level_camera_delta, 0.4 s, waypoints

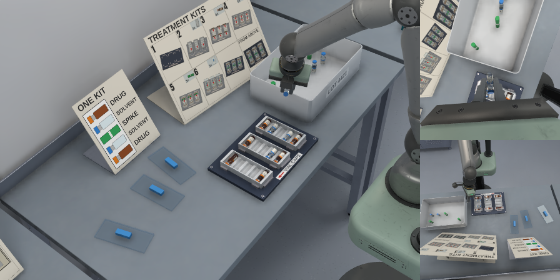R 160 1164 1311, -2 94 34, 96 11 -27, 15. Camera 1312, -4 72 69, 100 6 0

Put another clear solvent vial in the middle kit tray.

R441513431540534489496
